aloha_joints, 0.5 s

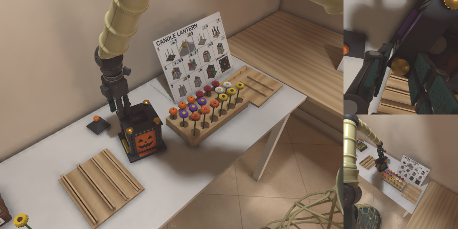R joints 115 -5 -18 88 35 -33 93, 804 -332 173, 0 0 -100, -80 60 0, 36. Torso joints 841. Base. Camera 502 324 878, 11 -68 -73, -99 -16 0
[2.000, -0.082, -0.310, 1.538, 0.607, -0.574, 1.620, 0.33, 0.841, 0.000, 0.000, 0.000]

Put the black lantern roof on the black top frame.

[1.939, -0.057, -0.352, 1.319, 0.543, -0.719, 1.611, 0.70, 0.841, 0.000, 0.000, 0.000]
